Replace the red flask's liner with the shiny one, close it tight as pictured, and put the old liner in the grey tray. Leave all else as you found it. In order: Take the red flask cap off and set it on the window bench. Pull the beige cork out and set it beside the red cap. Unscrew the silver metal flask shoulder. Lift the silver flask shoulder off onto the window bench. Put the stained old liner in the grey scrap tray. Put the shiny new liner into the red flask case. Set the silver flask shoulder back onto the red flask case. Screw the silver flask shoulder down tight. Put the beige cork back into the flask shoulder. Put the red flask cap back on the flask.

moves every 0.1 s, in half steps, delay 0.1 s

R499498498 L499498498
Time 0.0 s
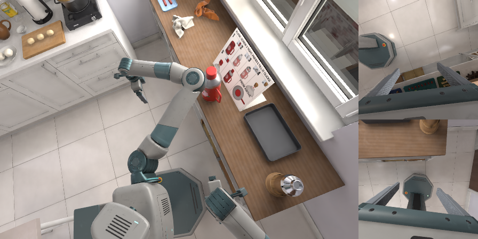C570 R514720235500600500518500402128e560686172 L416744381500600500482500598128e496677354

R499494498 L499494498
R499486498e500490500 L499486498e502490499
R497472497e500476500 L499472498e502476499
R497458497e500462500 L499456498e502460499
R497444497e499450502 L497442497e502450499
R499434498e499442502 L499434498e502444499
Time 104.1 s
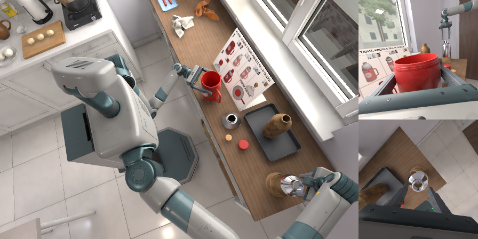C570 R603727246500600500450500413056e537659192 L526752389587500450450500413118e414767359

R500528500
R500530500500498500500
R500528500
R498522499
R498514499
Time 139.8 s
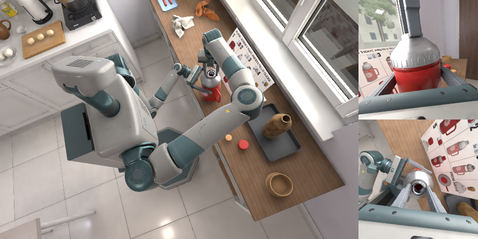C570 R518728394500600500595500469052e541650313 L526752390587500450450500413118e414767359

R497502497500596500500
R497502497499604502500
R498500499499608502500
R498500499499610502500
R498500499499608502500
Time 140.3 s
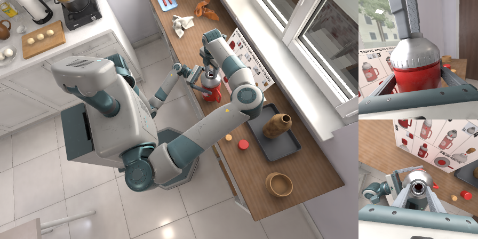C570 R518729394500600500550500413052e541649313 L526752390587500450450500413118e414767359

R496500499502608501500e498488501
R497502497502610501500
R497502497502610501500
R498502499502610501500
R498502499499608502500
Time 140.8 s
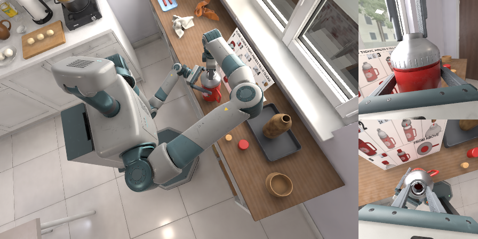C570 R518729394500600500475500403052e540646313 L526752390587500450450500413118e414767359

R496500499499606502500
R496500499502600501500
R496500499502592501500e497486503
R496502499502582501500
R498502499501570502500
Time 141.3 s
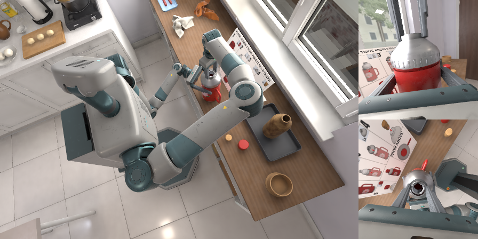C570 R518729394501600500418501442052e540643314 L526752390587500450450500413118e414767359

R498502499501556502500
R498502499501536502500
hold
hold
hold
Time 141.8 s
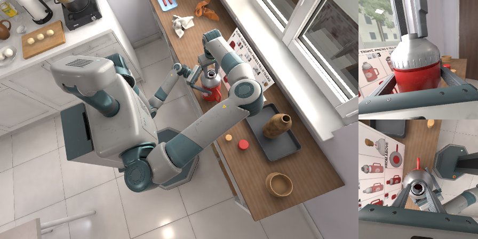C570 R518729394500600500406500465052e539642314 L526752390587500450450500413118e414766359

hold
R496502499502520501500
R496502499502542501500
R496502499502570501500
R498502501501590502500
R498500501501612502500e492484506
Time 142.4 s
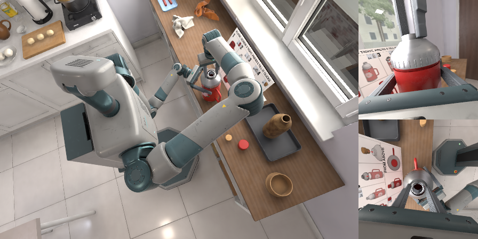C570 R518729394501600500401501490052e539641314 L526752390587500450450500413118e414766359

R498500501501626502500
R496500501502636501500
R496500501502640501500
R498500499502640501500
R498500499501640502500
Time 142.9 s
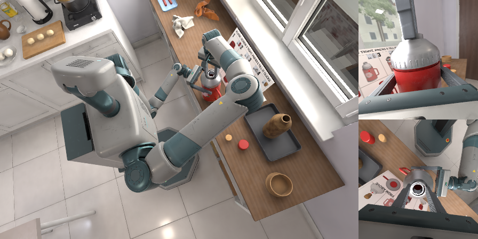C570 R518729394501600500431501573052e537635316 L526752390587500450450500413118e414767359

R498500499501640502500
R498500501502640501500e483470510
R498500499502634501500
R498500499502626501500
R498500499502614501500
